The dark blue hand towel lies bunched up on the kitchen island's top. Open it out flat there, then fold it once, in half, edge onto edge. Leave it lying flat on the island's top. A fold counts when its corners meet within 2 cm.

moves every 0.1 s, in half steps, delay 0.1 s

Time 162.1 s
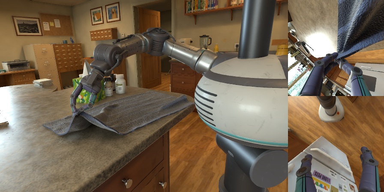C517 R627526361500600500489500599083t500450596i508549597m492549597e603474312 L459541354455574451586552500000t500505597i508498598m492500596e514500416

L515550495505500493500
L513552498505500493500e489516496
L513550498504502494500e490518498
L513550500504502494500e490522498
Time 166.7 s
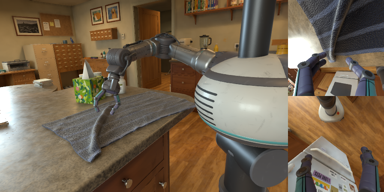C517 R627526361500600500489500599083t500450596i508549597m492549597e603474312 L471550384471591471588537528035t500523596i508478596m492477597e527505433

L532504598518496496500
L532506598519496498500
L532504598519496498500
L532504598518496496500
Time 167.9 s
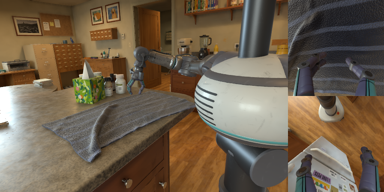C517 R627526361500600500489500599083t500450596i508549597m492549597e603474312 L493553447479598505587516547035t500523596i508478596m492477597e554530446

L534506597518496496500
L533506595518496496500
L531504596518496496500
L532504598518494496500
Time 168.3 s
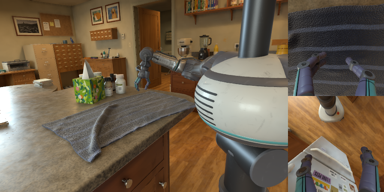C517 R627526361500600500489500599083t500450596i508549597m492549597e603474312 L500554469482597517586507551035t500523596i508478596m492477597e557532446

L532504598519494498500
L533504595519496498500
L533504595518496496500
L530506594518496496500
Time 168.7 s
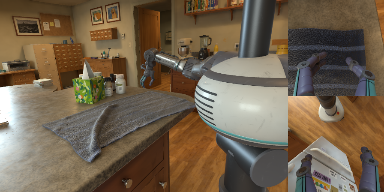C517 R627526361500600500489500599083t500450596i508549597m492549597e603474312 L507555490484594529584498554035t500523596i508478596m492477597e557530446

L525504579514496498500
L520502559510496497500
L511500532506498499500
hold
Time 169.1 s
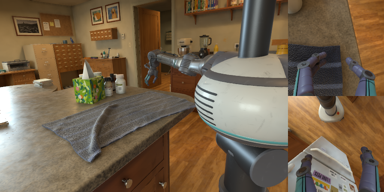C517 R627526362500600500489500599083t500450596i508549597m492549597e603474312 L512556505485592537582491556035t500523596i508478596m492477597e552525446

hold
hold
hold
L498508501500496504500
L496516502499492512500
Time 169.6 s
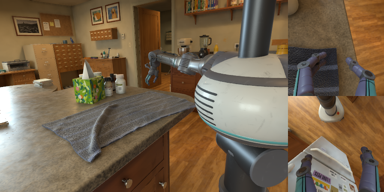C517 R627526361500600500489500599083t500450596i508549597m492549597e603474312 L512556506484591537582491557035t500523596i508478596m492477597e553526446

L496522502498488519500
L496528502497484521500
L497530504496486520500
L497530504497488517500
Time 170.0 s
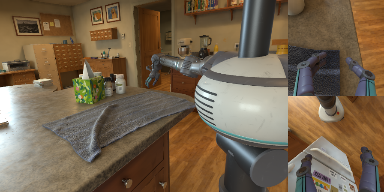C517 R627526362500600500489500599083t500450596i508549597m492549597e603474312 L511562506469589534576503564035t500523596i508478596m492477597e556530446

L498530501
L500530500499498503500
L500524500
L499516498
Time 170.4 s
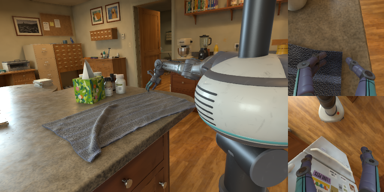C517 R627526362500600500489500599083t500450596i508549597m492549597e603474312 L511568506462587531574508567035t500523596i508478596m492477597e556531446

hold
L500508500
L501508502t500496500i500503500m500502501
Lt500495500i500505500m500504501
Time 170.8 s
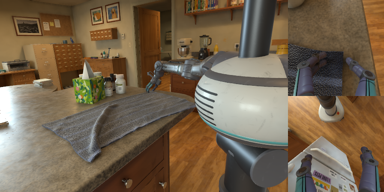C517 R627526361500600500489500599083t500450596i508549597m492549597e603474312 L510569506462587531573508567034t500524596i508478596m492478596e556531446

hold
Lt500495500i500504500
Lt500495500i500504500
Lt500495500i500504500m500504501
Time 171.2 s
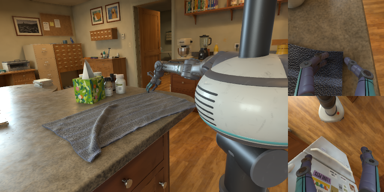C517 R627526361500600500489500599083t500450596i508549597m492549597e603474312 L510569506461587531573509567027t500519596i508483596m492479596e556531446

Lt500495500i500504500
Lt500495500i500504500m500504501
Lt500495500i500504500
Lt500495500i500504500m500504501
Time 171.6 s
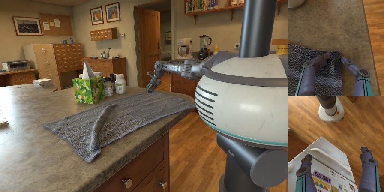C517 R627526361500600500489500599083t500450596i508549597m492549597e603474312 L510569506461587531573509567019t500513596i508487596m492479596e556531446

Lt500495500i500504500m500500501
Lt500495500i500504500
Lt500495500i500504500
Lt500495500i500505500m500500501
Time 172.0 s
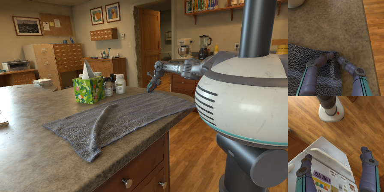C517 R627526361500600500489500599083t500450596i508549597m492549597e603474312 L510569506461587531573509567011t500508596i508492597m492479596e556531446

Lt500495500i500505500m500499501
Lt500494500i500506500
Lt500493499i500507499
Li500508499
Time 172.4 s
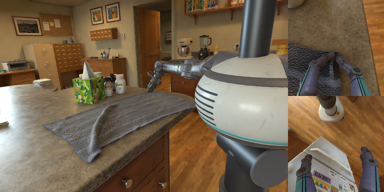C517 R627526361500600500489500599083t500450596i508549597m492549597e603474312 L511569506461587531573509567008t500505598i508493598m492478596e556531446

Lt500492496i500508496m500503500
Lt500485491i500514493m500510498
Lt500479486i500519490m500515497
Lt500479486i500521490m500515497
L503496501i500521489
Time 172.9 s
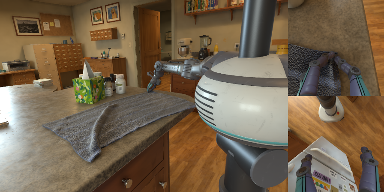C517 R627526361500600500488500599083t500450596i508549597m492549597e603474312 L510569506461587531573509567003t500502596i508492598m492483595e556531446

L503480501
L500466500
L499458498t500486491i500517492m500503499
L500466500t500490495i500514495m500499501
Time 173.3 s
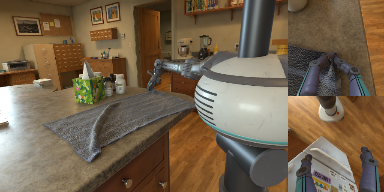C517 R627526361500600500489500599083t500450596i508549597m492549597e603474312 L511564506462587531574508567000t500501596i508492599m492487595e556530446

hold
L500496500
Li500514494m500502499
Lt500489494
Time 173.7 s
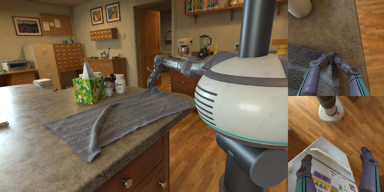C517 R627526361500600500489500599083t500450596i508549597m492549597e603474312 L511561506462587531574508567002t500501597i508492599m492485596e556529446

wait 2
L495500504507502497500
L489502510515502495500
L483502515523502493500
L478502519527502491500
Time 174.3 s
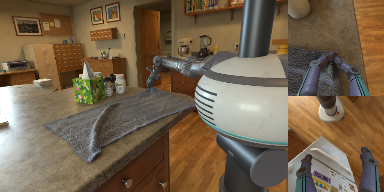C517 R627526361500600500489500599083t500450596i508549597m492549597e603474312 L509561508465586538574501567002t500501597i508492599m492485596e555529446

L476504520531504490500
L476504520531504490500
L479506521530502494500
L479506521530500503500
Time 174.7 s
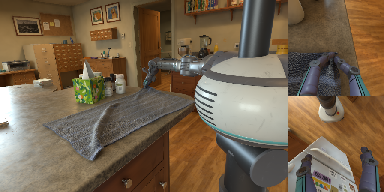C517 R627526361500600500489500599083t500450596i508549597m492549597e603474312 L504562513472577557575481563002t500501597i508492599m492485595e552527446

L478508519531498509500
L479510517529496510500
L482508513524496508500
L485504510519496507500
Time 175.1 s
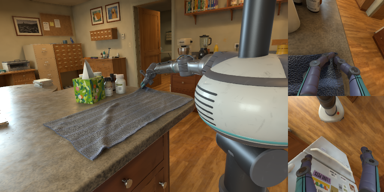C517 R627526361500600500489500599083t500450596i508549597m492549597e603474312 L500564517467561572576472559002t500501597i508492599m492485595e550526445

L491502504511498504500
hold
hold
hold
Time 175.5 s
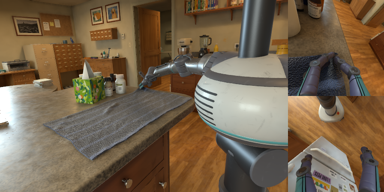C517 R627526361500600500489500599083t500450596i508549597m492549597e603474312 L498564518465556575576470558002t500501597i508492599m492485595e549526445

hold
Lt500493496i500511495m500501500
Lt500504499i500501498m500498501
Lt500516500i500491498m500496501
Lt500519500i500488498m500495501
Lt500517500i500488499
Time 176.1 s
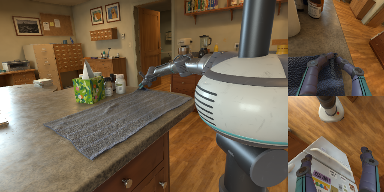C517 R627526361500600500489500599083t500450596i508549597m492549597e603474312 L498564518465556575576470558018t500513597i508486597m492482596e549526445

Lt500508499i500493499
Li500497500
hold
L501494497t500502500i500497500m500497500
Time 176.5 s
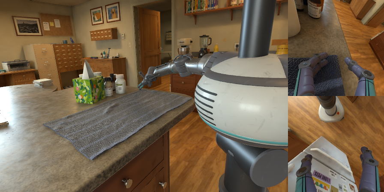C517 R627526362500600500489500599083t500450596i508549597m492549597e603474312 L498564518465556575576470558030t500521596i508479597m492480597e549526445

L504482494i500498500e526520503
L506468488e537530502
L506456486
L508450485
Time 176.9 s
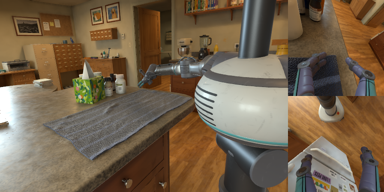C517 R627526362500600500489500599083t500450596i508549597m492549597e603474312 L499558516465556575576470558034t500523596i508478597m492477597e555530446

L510448484
L509454487
L507464488
L503478492
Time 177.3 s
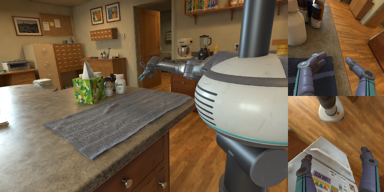C517 R627526361500600500489500599083t500450596i508549597m492549597e603474312 L501549513465556575576470558034t500523596i508478597m492477597e559532446

L501490497
hold
hold
L493500477494502501500
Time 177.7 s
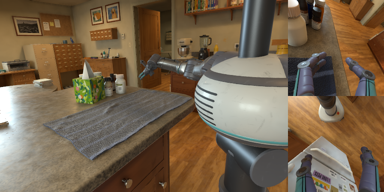C517 R627526362500600500489500599083t500450596i508549597m492549597e603474312 L501547513465556575576470558034t500523596i508478597m492477597e559532446

L486502449486502502500
L482504422480504505500
L477504407476506505500
L475504399472506507500
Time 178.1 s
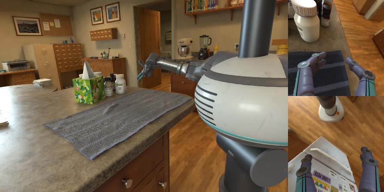C517 R627526362500600500489500599083t500450596i508549597m492549597e603474312 L498548498465565568578480559034t500523596i508478597m492477597e561534445

L475504397472506507500
L475506397472506507500e491504500
L475504397472506507500
L475504397472506507500
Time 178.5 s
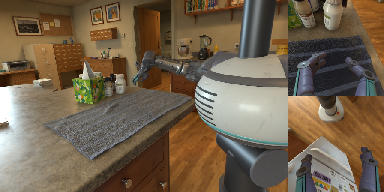C517 R627526361500600500489500599083t500450596i508549597m492549597e603474312 L492550475464575555581496558034t500523596i508478597m492477597e560535445

L475504399471506505500
L475504399471506505500
L475506397472506507500
L475506397472506507500
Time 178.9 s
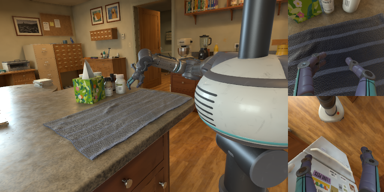C517 R627526361500600500489500599083t500450596i508549597m492549597e603474312 L487551453463583541584511553034t500523596i508478597m492477597e555530446

L475504399472506507500
L475504399472506507500
L477506398472506507500
L476506396472506507500
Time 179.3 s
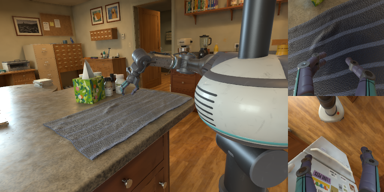C517 R627526361500600500489500599083t500450596i508549597m492549597e603474312 L482552431460588525585525546034t500523596i508478597m492477597e548522445

L475506397472506507500
L475506399472506507500
L475504399470506508500
L475504399470506508500
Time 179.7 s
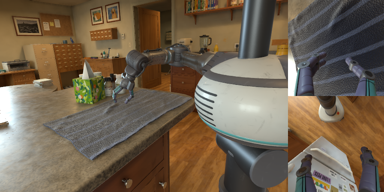C517 R627526361500600500489500599083t500450596i508549597m492549597e603474312 L476553409456589508585538536034t500523596i508478597m492477597e537513441

L475506399472506507500
L475506397471506505500
L475506397471506505500
L475506399472506507500
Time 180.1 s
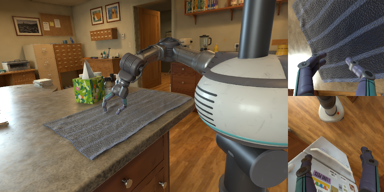C517 R627526361500600500489500599083t500450596i508549597m492549597e603474312 L471555386452588492585548523034t500523596i508478597m492477597e525507432

L475506399472506507500
L477506398472506507500
L476504400474506506500
L480504417478504506500
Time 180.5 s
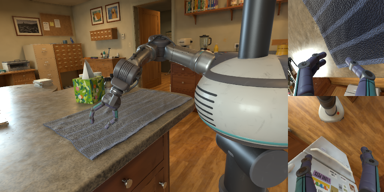C517 R627526361500600500489500599083t500450596i508549597m492549597e603474312 L465556364448582477583555509034t500523596i508478597m492477597e514505420

L486504438482504504500
L493502468490502503500
hold
hold
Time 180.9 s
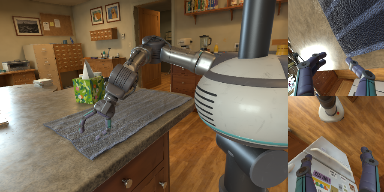C517 R627526361500600500489500599083t500450596i508549597m492549597e603474312 L463557356445579472582558503034t500523596i508478597m492477597e511506415

L500500500
L500500500499500498500
L500502500495498494500
L498504501490496489500
L498508501485494483500
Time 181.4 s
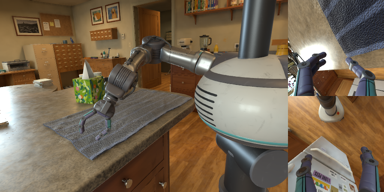C517 R627526361500600500489500599083t500450596i508549597m492549597e603474312 L463557356448580469583555502034t500523596i508478597m492477597e511507416

L500510500480494476500
L500512500477494476500
L498510501477492476500
L498510501477492476500
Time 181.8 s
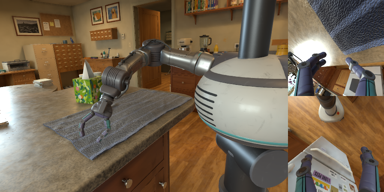C517 R627526361500600500489500599083t500450596i508549597m492549597e603474312 L463559356463581455591541499034t500523596i508478597m492477597e511511418

L499512498477492476500
L499512498477492476500
L500512500477492476500
L500514500478494477500
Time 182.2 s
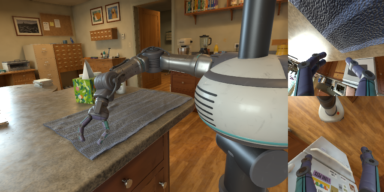C517 R627526361500600500489500599083t500450596i508549597m492549597e603474312 L463562355481577440597523499034t500523596i508478597m492477597e511519419

L500516500482494482500
L499522498490496489500
L501528497
L502526499
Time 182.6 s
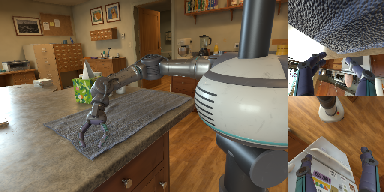C517 R627526361500600500489500599083t500450596i508549597m492549597e603474312 L464566355492572431599512500034t500523596i508478597m492477597e510524418

L501520502
L500512500
hold
Lt500497500i500504500m500503500
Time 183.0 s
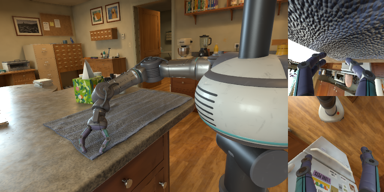C517 R627526361500600500489500599083t500450596i508549597m492549597e603474312 L464569355491572431599512500034t500523595i508477596m492477597e510525418

Lt500496500m500505500
Li500505500
Lt500496500m500505500
Lt500496501m500505500
Li500505500m500505500
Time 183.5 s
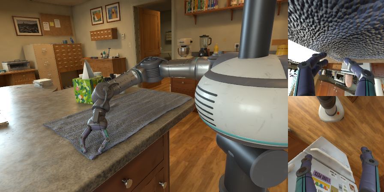C517 R627526361500600500489500599083t500450596i508549597m492549597e603474312 L464569355491572431599512500027t500519595i508478597m492483597e510525418

Lt500496500m500505500
Lt500496500m500505500
Lt500496500i500505500m500505500
L500506500t500496500m500505500
